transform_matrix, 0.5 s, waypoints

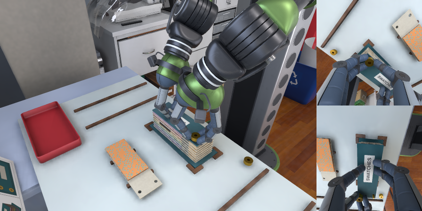R 462 117 94, 0 0 -100, -98 -18 0, 17, tips 0 -17 145, 12 16 146, -12 17 146. L 480 221 97, -1 0 -100, 65 -76 -1, 10, tips 0 17 145, 12 -11 146, -12 -10 146. Base. Camera 748 465 446, -46 -66 -60, -81 59 -3
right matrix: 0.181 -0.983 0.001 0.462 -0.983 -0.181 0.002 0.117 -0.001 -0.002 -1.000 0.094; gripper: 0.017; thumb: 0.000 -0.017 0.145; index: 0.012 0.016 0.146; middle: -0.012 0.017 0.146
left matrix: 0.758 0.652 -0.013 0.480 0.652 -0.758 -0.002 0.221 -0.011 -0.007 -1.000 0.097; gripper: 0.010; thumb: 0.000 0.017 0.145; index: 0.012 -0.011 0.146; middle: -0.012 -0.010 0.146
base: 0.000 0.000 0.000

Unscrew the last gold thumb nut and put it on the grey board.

right matrix: 0.182 -0.983 0.000 0.461 -0.983 -0.182 0.000 0.116 0.000 0.000 -1.000 0.092; gripper: 0.018; thumb: 0.000 -0.018 0.144; index: 0.012 0.017 0.146
left matrix: 0.306 0.952 -0.006 0.481 0.952 -0.306 -0.006 0.222 -0.007 -0.004 -1.000 0.098; gripper: 0.000; thumb: 0.000 0.008 0.142; index: 0.012 -0.007 0.144; middle: -0.012 -0.004 0.144
